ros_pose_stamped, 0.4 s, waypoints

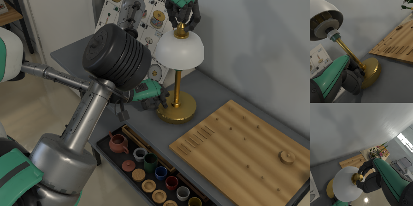R 610 -113 317, 1 -1 -100, 35 -94 2, 19, tips 15 31 124, 24 66 125, 6 65 126, -10 42 56, -22 42 51. L 573 -94 22, 45 -24 -86, -76 40 -51, 0, tips 21 -44 80, 17 -51 125, 6 -44 75, -10 -40 66, -23 -39 60. Base. Camera -13 -540 770, 55 45 -71, 64 -77 1
right_pose: {position: {x: 0.6105, y: -0.1130, z: 0.3166}, orientation: {x: 0.984, y: 0.176, z: 0.005, w: 0.008}}
right_gripper: {position: 0.0190}
right_thumb: {thumb_x: 0.0151, thumb_y: 0.0312, thumb_z: 0.1241}
right_index: {index_x: 0.0239, index_y: 0.0656, index_z: 0.1251}
right_middle: {middle_x: 0.0060, middle_y: 0.0650, middle_z: 0.1257}
right_ring: {ring_x: -0.0098, ring_y: 0.0424, ring_z: 0.0560}
right_little: {little_x: -0.0218, little_y: 0.0417, little_z: 0.0510}
left_pose: {position: {x: 0.5732, y: -0.0943, z: 0.0225}, orientation: {x: -0.500, y: 0.824, z: -0.228, w: 0.137}}
left_gripper: {position: 0.0000}
left_thumb: {thumb_x: 0.0209, thumb_y: -0.0444, thumb_z: 0.0803}
left_index: {index_x: 0.0167, index_y: -0.0507, index_z: 0.1253}
left_middle: {middle_x: 0.0059, middle_y: -0.0436, middle_z: 0.0746}
left_ring: {ring_x: -0.0102, ring_y: -0.0403, ring_z: 0.0662}
left_little: {little_x: -0.0226, little_y: -0.0387, little_z: 0.0598}
base: {forward: 0.0000, left: 0.0000, turn_left: 0.000}

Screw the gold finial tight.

right_pose: {position: {x: 0.6136, y: -0.1153, z: 0.3145}, orientation: {x: 0.872, y: 0.489, z: 0.000, w: 0.006}}
right_gripper: {position: 0.0245}
right_thumb: {thumb_x: 0.0153, thumb_y: 0.0287, thumb_z: 0.1243}
right_index: {index_x: 0.0240, index_y: 0.0675, index_z: 0.1253}
right_middle: {middle_x: 0.0058, middle_y: 0.0681, middle_z: 0.1258}
right_ring: {ring_x: -0.0099, ring_y: 0.0419, ring_z: 0.0561}
right_little: {little_x: -0.0210, little_y: 0.0409, little_z: 0.0518}
left_pose: {position: {x: 0.5753, y: -0.0931, z: 0.0028}, orientation: {x: -0.503, y: 0.827, z: -0.215, w: 0.132}}
left_thumb: {thumb_x: 0.0215, thumb_y: -0.0444, thumb_z: 0.0800}
left_index: {index_x: 0.0167, index_y: -0.0494, index_z: 0.1243}
left_middle: {middle_x: 0.0057, middle_y: -0.0432, middle_z: 0.0738}
left_ring: {ring_x: -0.0101, ring_y: -0.0402, ring_z: 0.0670}
left_little: {little_x: -0.0222, little_y: -0.0384, little_z: 0.0602}
